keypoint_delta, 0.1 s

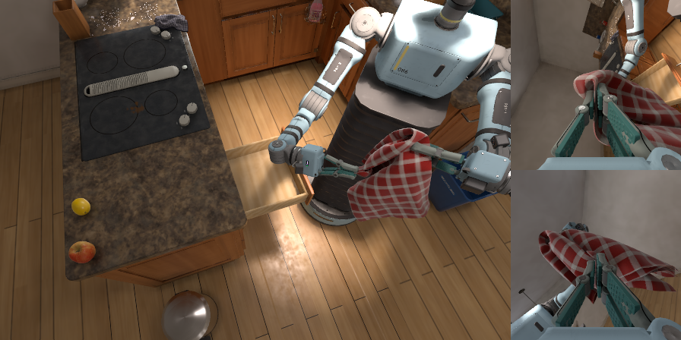R 264 692 337, 83 -33 -45, -1 80 -60, 2. L 370 544 318, -79 24 56, 38 91 15, 3. Camera 1970, 0 90 44, 100 0 0

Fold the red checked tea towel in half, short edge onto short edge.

R503518502485476498490469505 L500500500499496499502504500
